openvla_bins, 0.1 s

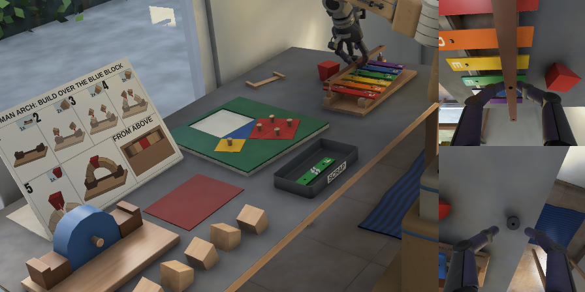R 449 -328 2021, 12 88 46, 45 -46 76, 45, tips 0 -31 146, 0 30 147. L 406 -247 1806, 36 69 63, -74 -20 64, 13, tips 0 13 144, 0 -16 145. Base. Camera 749, -13 -88 -46

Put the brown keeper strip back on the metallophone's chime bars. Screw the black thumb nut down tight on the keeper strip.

128 128 128 128 128 128 91 128 128 128 128 128 128 128 130 129 128 128 129 0 128 128 128 128 128 128 128 128 128
